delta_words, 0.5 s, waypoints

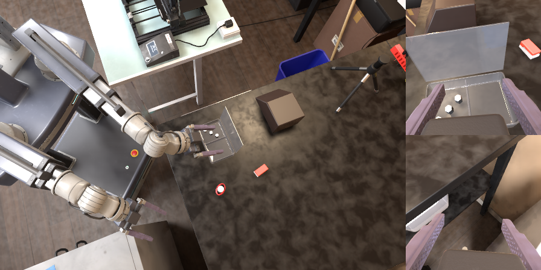R -165 905 -36, 60 74 -31, -45 0 -89, 80. L 36 877 249, 75 62 23, 29 0 -96, 80. Camera 962, -1 96 29, 100 1 0

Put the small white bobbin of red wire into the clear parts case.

R right 0 tipaway 0 L left 18 down 17 near 101 cw 33 tipleft 6 close 21
